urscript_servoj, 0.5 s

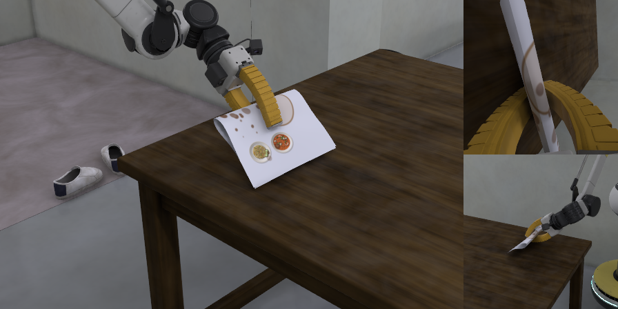R joints 14 68 141 -52 81 -7, 667 -364 66, -3 -79 -61, -2 -61 79, 1. Torso joints 103. Camera -177 -1150 603, 61 65 -45, 72 -70 -3
servoj([0.2409, 1.1782, 2.4635, -0.9077, 1.4056, -0.1283])
rq_move(253)
set_torso([0.103])

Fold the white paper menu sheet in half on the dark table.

servoj([0.2351, 1.2704, 2.5095, -0.9522, 1.4067, -0.1200])
rq_move(246)
